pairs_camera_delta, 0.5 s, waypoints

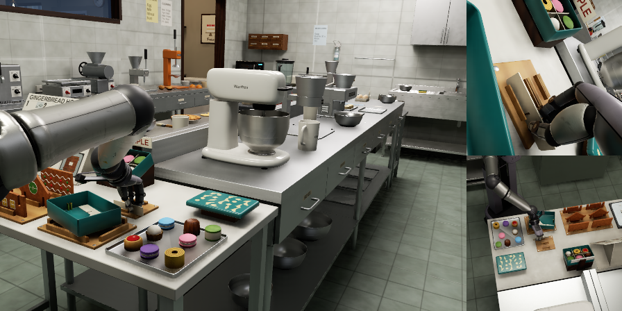R -278 141 1112, 10 94 32, 22 -33 92, 0, tips 13 32 104, 17 44 105, 4 42 105, -10 38 102. Base. Camera 441, 4 -97 -25

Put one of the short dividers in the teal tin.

position x=+0 y=+0 z=+0 grip=+17 thumb thumb_x=+0 thumb_y=-12 thumb_z=+0 index index_x=+0 index_y=+13 index_z=-1 middle middle_x=+0 middle_y=+14 middle_z=+0 ring ring_x=+0 ring_y=+15 ring_z=+0 | base forward=+0 left=+0 turn_left=+0.0
